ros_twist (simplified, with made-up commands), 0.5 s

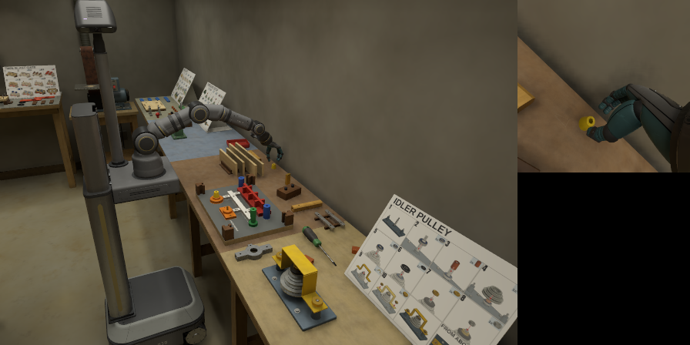R 701 5 54, 0 0 -100, 100 -1 0, 37, tips 13 14 105, 17 64 106, 4 64 106. Base. Camera -86 -1513 765, 38 82 -42, 91 -41 2

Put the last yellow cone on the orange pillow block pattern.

twist: {linear: {x: 0.000, y: 0.002, z: 0.001}, angular: {x: 0.00, y: 0.00, z: 0.00}}
gripper: {position: 0.037}
thumb: {thumb_x: 0.000, thumb_y: 0.000, thumb_z: 0.000}
index: {index_x: 0.000, index_y: 0.000, index_z: 0.000}
middle: {middle_x: 0.000, middle_y: 0.000, middle_z: 0.000}
cmd_vel: {linear: {x: 0.000, y: 0.000}, angular: {z: 0.000}}
